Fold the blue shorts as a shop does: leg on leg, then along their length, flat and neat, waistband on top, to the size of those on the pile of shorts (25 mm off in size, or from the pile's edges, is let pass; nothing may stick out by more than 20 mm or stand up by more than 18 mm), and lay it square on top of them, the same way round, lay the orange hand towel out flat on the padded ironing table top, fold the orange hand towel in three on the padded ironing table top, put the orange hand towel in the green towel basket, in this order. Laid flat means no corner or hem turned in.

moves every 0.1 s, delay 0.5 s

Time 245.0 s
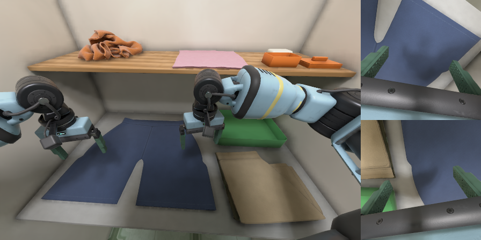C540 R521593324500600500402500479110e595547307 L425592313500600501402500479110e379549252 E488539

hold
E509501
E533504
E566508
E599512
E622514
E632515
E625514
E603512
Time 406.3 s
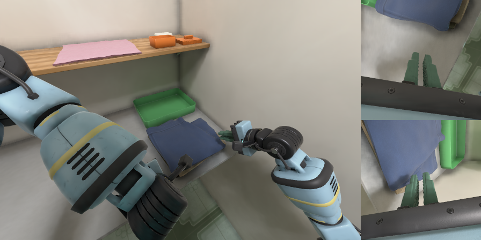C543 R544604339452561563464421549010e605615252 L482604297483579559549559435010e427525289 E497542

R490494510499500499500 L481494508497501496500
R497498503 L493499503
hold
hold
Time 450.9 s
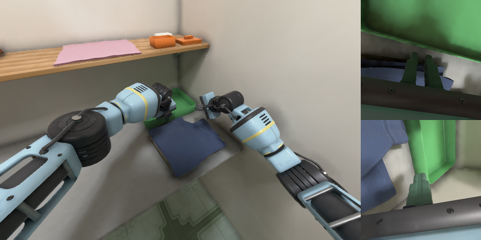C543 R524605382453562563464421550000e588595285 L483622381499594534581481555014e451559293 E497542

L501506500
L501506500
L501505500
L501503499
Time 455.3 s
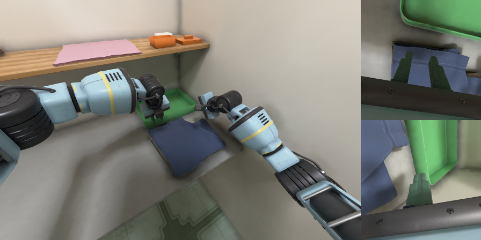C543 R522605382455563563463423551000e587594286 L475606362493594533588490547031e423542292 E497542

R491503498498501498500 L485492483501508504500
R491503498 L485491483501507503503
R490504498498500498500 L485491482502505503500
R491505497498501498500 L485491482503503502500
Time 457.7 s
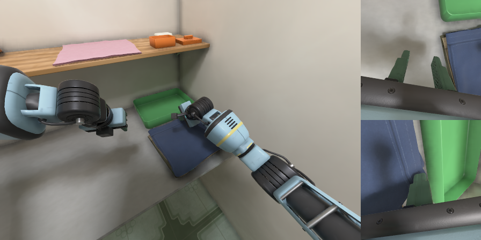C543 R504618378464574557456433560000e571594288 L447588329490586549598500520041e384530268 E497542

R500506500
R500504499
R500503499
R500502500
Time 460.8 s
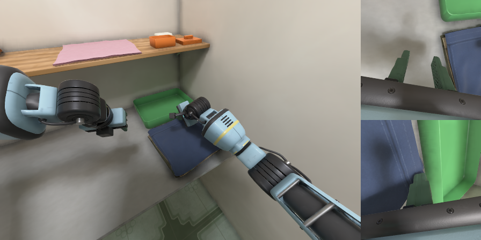C543 R502618380464574557456433560000e569592290 L447588329490586549598500520041e384530268 E497542

R511483473498501497500e513505496 L500500500
R511483470498501497500
R511484469498500498500
R512485470498500498500
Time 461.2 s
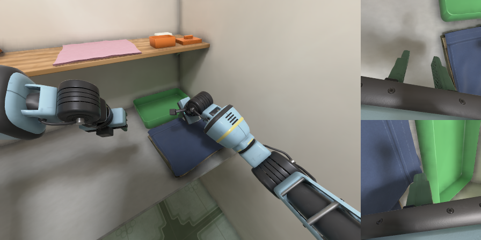C543 R504611375466576556455435562000e573592290 L447588329490587549598500520041e384530268 E497542

R512486470498501498500
R511487473
R509490477498500499500
R505494486
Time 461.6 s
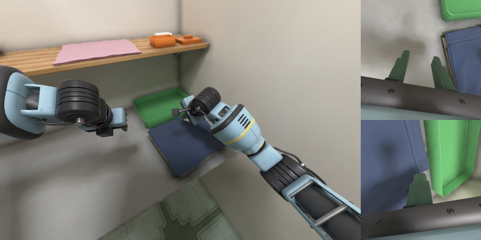C543 R509603362470578554454438563000e580593288 L447588329490587549598500520041e384530268 E497542

hold
Re502497501
hold
hold
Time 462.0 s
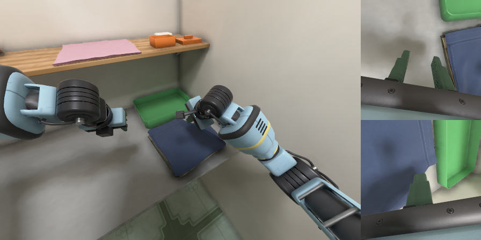C543 R514597350472580553453440565000e585594287 L447588329490586549598500520041e384530268 E497542

B500500501
B502500508
B506499521
B511498536
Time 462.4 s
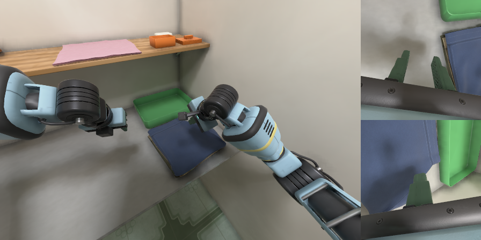C543 R515596347472581552452441565000e586593287 L447588329490586549598500520041e384530268 E497542

B515498549
B518498559
B520498567
B521498570
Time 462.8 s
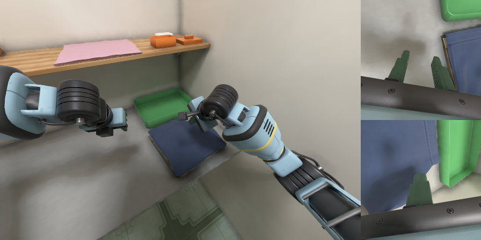C543 R515596348472581552452441565000e585593289 L447588329490586549598500520041e383530267 E497542

B521498570
B520498566
B517498560
B515498551
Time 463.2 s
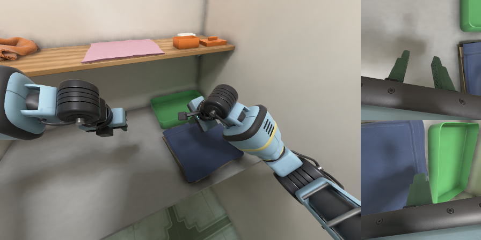C543 R514596347472581552452441566000e584593290 L447588329490586549598500520041e382530265 E497542

B511499539
B507499524
B503500510
hold
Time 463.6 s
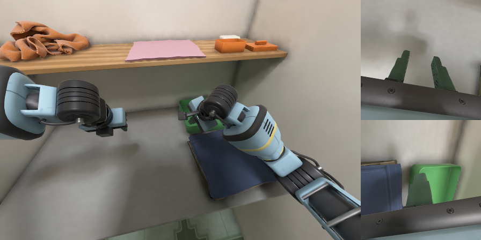C543 R515596347472581552452442566000e584593289 L447588329490587549598500520041e382530266 E497542

hold
hold
hold
hold
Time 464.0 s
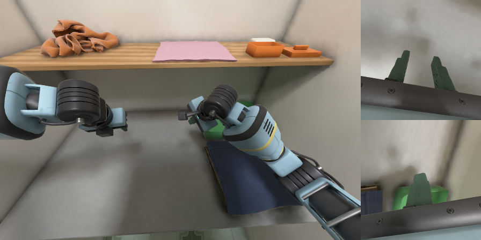C543 R515596347472581552452442566000e586593287 L447588329490587549598500520041e384530267 E497542

B499495503
B498487507
B498479511
B498474514
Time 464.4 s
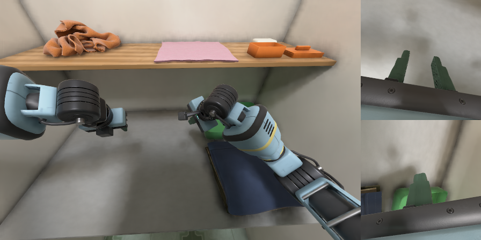C543 R515596347472581552452441565000e586593287 L447588329490587549598500520041e384530268 E497542

B498474514
B498478511
B498486507
hold
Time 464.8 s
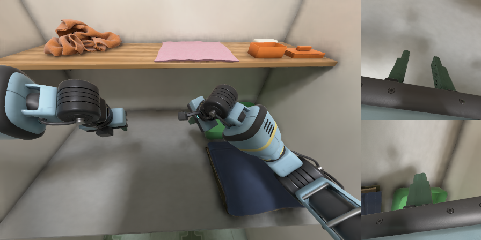C543 R515596347472581552452442566000e588593287 L447588329490587549598500520041e386530267 E497542

hold
hold
hold
hold
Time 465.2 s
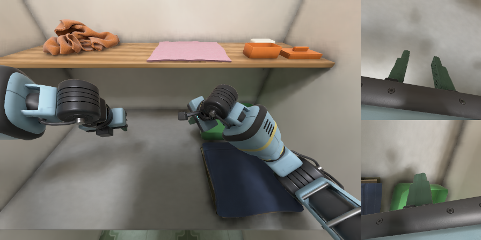C543 R514596347472581552452441566000e586593287 L447588329490586549598500520041e384530267 E497542

hold
hold
L498495500501500500500
L497490500503500501500
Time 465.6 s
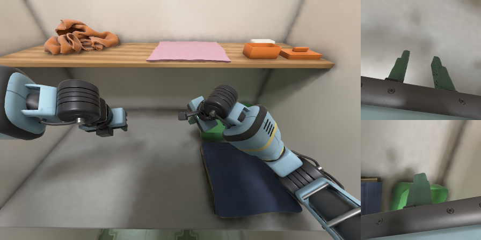C543 R515596347472581552452441566000e586593287 L447588329490587549598500520041e384530268 E497542

L496487499504500501500
L495486499504500500497
L494485500504500500497
L494484500504501501500
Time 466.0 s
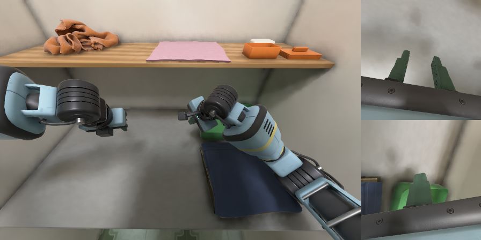C543 R515596347472581552452441566000e586593287 L447588329490586549598500520041e384529267 E497542

L494483501505501501500
L494481501505500501500
L493480500505500501500e496492491
L492479500505500501500
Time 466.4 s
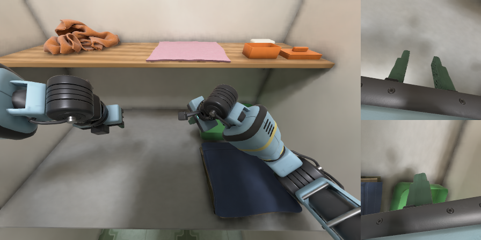C543 R515596347472581552452441565000e586593287 L445582329489583554598499520038e381528264 E497542

L491478501506500501500
L491477502506500501500
L491477501505500502500
L491475501505501502497
